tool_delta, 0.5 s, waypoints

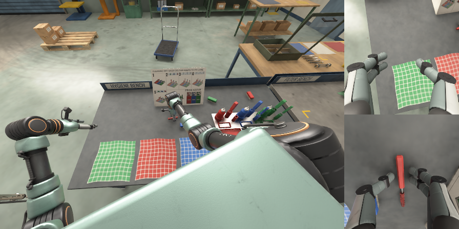R 11 770 491, 5 100 3, -18 -2 98, 30, tips 0 -24 146, 12 23 147, -12 23 147. L -450 539 294, 9 85 52, 98 0 -18, 61, tips 0 40 145, 12 -38 146, -12 -39 146. Base. Head -25 56. Camera 788, 0 83 56, 100 0 0

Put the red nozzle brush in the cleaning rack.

R500500500499500500480t500511500i500489500m500491500 L500499500500501499501t500500500i500500500m500500500 B500500500 E501500
